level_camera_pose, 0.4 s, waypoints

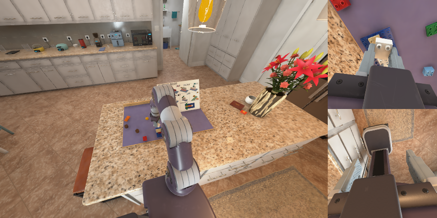R 406 523 -101, 0 100 0, 24 0 -97, 94. L -57 711 546, 0 100 0, 33 0 94, 31. Base. Head 76 45. Camera 1743, 0 70 71, 100 0 0
R602631225500600500524500403094 L486678386500600500533500594031 B500500500 E500500

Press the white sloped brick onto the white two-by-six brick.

L507677388500600500490500599000
